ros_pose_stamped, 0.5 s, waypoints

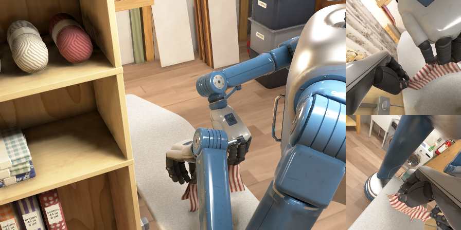R 355 -210 1059, 4 -4 -100, -79 62 -5, 0, tips 21 57 177, 31 75 179, 6 71 177, -18 70 173, -39 73 155. L 465 -68 1058, 4 -4 -100, -78 62 -6, 0, tips 21 -54 176, 31 -71 178, 6 -71 176, -17 -70 172, -39 -73 155. Camera 84 985 2028, 32 -78 -54, -93 -36 -5
right_pose: {position: {x: 0.3551, y: -0.2102, z: 1.0588}, orientation: {x: -0.437, y: 0.899, z: -0.025, w: 0.010}}
right_gripper: {position: 0.0000}
right_thumb: {thumb_x: 0.0215, thumb_y: 0.0570, thumb_z: 0.1766}
right_index: {index_x: 0.0311, index_y: 0.0754, index_z: 0.1792}
right_middle: {middle_x: 0.0056, middle_y: 0.0714, middle_z: 0.1774}
right_ring: {ring_x: -0.0180, ring_y: 0.0699, ring_z: 0.1731}
right_little: {little_x: -0.0392, little_y: 0.0730, little_z: 0.1548}
left_pose: {position: {x: 0.4654, y: -0.0675, z: 1.0581}, orientation: {x: -0.436, y: 0.900, z: -0.028, w: 0.009}}
left_gripper: {position: 0.0000}
left_thumb: {thumb_x: 0.0206, thumb_y: -0.0543, thumb_z: 0.1756}
left_index: {index_x: 0.0312, index_y: -0.0706, index_z: 0.1782}
left_middle: {middle_x: 0.0058, middle_y: -0.0709, middle_z: 0.1759}
left_ring: {ring_x: -0.0174, ring_y: -0.0697, ring_z: 0.1724}
left_little: {little_x: -0.0395, little_y: -0.0726, little_z: 0.1553}

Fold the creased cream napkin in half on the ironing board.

right_thumb: {thumb_x: 0.0234, thumb_y: 0.0754, thumb_z: 0.1700}
right_index: {index_x: 0.0294, index_y: 0.0639, index_z: 0.1749}
right_middle: {middle_x: 0.0060, middle_y: 0.0678, middle_z: 0.1756}
right_little: {little_x: -0.0389, little_y: 0.0732, little_z: 0.1548}
left_pose: {position: {x: 0.4654, y: -0.0674, z: 1.0580}, orientation: {x: -0.436, y: 0.899, z: -0.028, w: 0.009}}
left_thumb: {thumb_x: 0.0226, thumb_y: -0.0693, thumb_z: 0.1703}
left_index: {index_x: 0.0292, index_y: -0.0594, index_z: 0.1744}
left_middle: {middle_x: 0.0059, middle_y: -0.0711, middle_z: 0.1757}
left_ring: {ring_x: -0.0174, ring_y: -0.0696, ring_z: 0.1724}
left_little: {little_x: -0.0394, little_y: -0.0726, little_z: 0.1553}
